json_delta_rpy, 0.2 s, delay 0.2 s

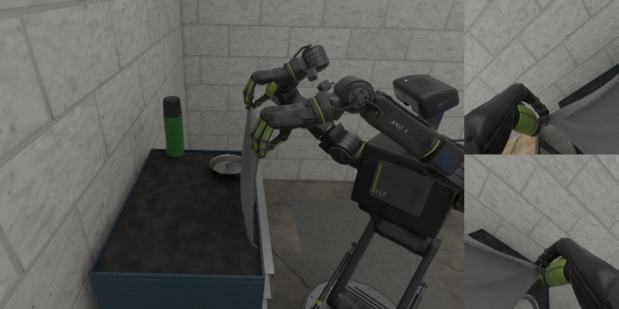R 382 -394 348, 29 -29 -91, 65 -64 41, 0, tips 16 42 123, 22 56 126, 5 52 126, -13 47 122, -27 49 109. L 569 -197 348, 30 -29 -91, -65 63 -42, 0, tips 16 -34 124, 22 -49 125, 8 -48 126, -13 -47 122, -28 -49 109. Camera 1040 188 673, -61 -62 -49, -72 70 2

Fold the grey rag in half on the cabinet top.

{}
